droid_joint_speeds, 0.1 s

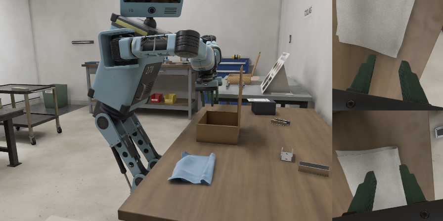R joints 118 18 -109 110 83 -72 3, 422 -35 84, 9 0 -100, -100 1 -9, 36. L joints 121 34 -113 118 -99 70 -5, 424 129 84, 9 0 -100, -100 1 -9, 36. Torso joints 435. Base. Camera 637 -1416 378, -30 93 -23, 95 30 -1

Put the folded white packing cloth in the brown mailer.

[-0.01, -0.02, 0.01, -0.01, 0.00, 0.00, 0.01, 0.68, 0.00, 0.04, -0.01, 0.04, -0.01, 0.00, 0.00, 0.68, 0.000, 0.009, -0.009, 0.00]
